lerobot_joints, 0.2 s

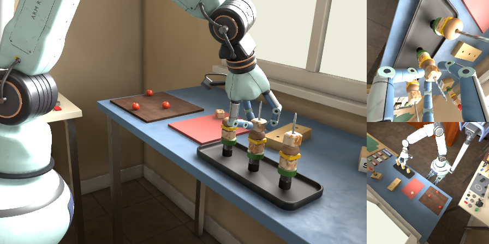R joints 36 9 107 33 43 -66, 437 -230 132, 38 7 -92, 91 16 38, 37, tips 0 -16 133, 28 16 147, -28 16 147. Torso joints 190. Base. Camera -32 -816 405, 41 84 -35, 90 -43 3
{"j1.pos": 35.8, "j2.pos": 8.7, "j3.pos": 107.4, "j4.pos": 32.5, "j5.pos": 43.4, "j6.pos": -66.2, "grip.pos": 26, "thumb_x.pos": 0.0, "thumb_y.pos": -16.1, "thumb_z.pos": 132.7, "index_x.pos": 27.6, "index_y.pos": 16.1, "index_z.pos": 146.6, "middle_x.pos": -27.8, "middle_y.pos": 15.9, "middle_z.pos": 146.9, "t1.pos": 189.8, "forward.pos": 0.0, "left.pos": 0.0, "turn_left.pos": 0.0}

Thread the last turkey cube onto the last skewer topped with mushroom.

{"j1.pos": 38.3, "j2.pos": 5.2, "j3.pos": 110.9, "j4.pos": 33.4, "j5.pos": 44.5, "j6.pos": -69.0, "grip.pos": 26, "thumb_x.pos": 0.0, "thumb_y.pos": -16.5, "thumb_z.pos": 132.3, "index_x.pos": 27.7, "index_y.pos": 16.2, "index_z.pos": 146.5, "middle_x.pos": -27.2, "middle_y.pos": 15.7, "middle_z.pos": 147.0, "t1.pos": 189.8, "forward.pos": 0.0, "left.pos": 0.0, "turn_left.pos": 0.0}
